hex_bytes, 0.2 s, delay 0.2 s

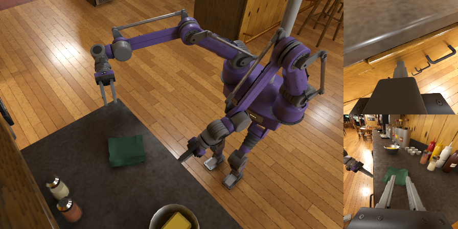R -247 751 692, 28 34 -90, -95 0 -30, 29. L 39 979 538, -66 72 -23, -33 -1 94, 0. Camera 1149, 1 77 64, 100 -1 0

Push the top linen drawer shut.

800800800800800800A4B8247EF824800800800FFF
